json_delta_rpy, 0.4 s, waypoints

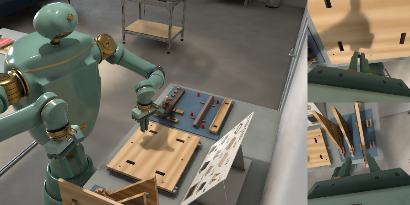R 472 -279 314, 26 5 -97, 27 -96 2, 45. L 341 204 102, -1 0 -100, -12 -99 0, 9. Base. Camera 1084 -680 1037, -51 65 -56, 78 63 2

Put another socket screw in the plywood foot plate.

{"right": {"position": {"x": -0.1, "y": 0.0, "z": 0.2}}, "left": {"position": {"x": 27.1, "y": -158.2, "z": -16.7}, "rotation": {"roll": -0.3, "pitch": -0.2, "yaw": -7.4}, "grip": 0.05}, "base": {"forward": 0.1, "left": -0.1, "turn_left": 0.0}}
